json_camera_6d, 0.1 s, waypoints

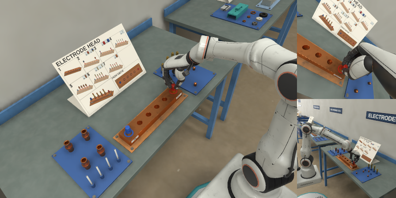R 123 -68 1071, 6 67 74, -75 -46 47, 7, tips 21 52 176, 34 80 177, 8 80 176, -14 61 80, -31 59 73. Base. Camera 826, -7 -68 -73
{"arm": {"position": [0.123, -0.068, 1.071], "rotation": [-0.656, 0.588, -0.473, -0.752, -0.457, 0.474], "gripper": 0.007, "thumb": [0.021, 0.052, 0.176], "index": [0.034, 0.080, 0.177], "middle": [0.008, 0.080, 0.176], "ring": [-0.014, 0.061, 0.080], "little": [-0.031, 0.059, 0.073]}, "base": [0.000, 0.000, 0.000]}

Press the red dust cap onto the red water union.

{"arm": {"position": [0.122, -0.070, 1.068], "rotation": [-0.655, 0.586, -0.477, -0.753, -0.454, 0.477], "gripper": 0.000, "thumb": [0.024, 0.077, 0.166], "index": [0.032, 0.069, 0.174], "middle": [0.008, 0.070, 0.172], "ring": [-0.014, 0.062, 0.079], "little": [-0.030, 0.059, 0.073]}, "base": [0.000, 0.000, 0.000]}
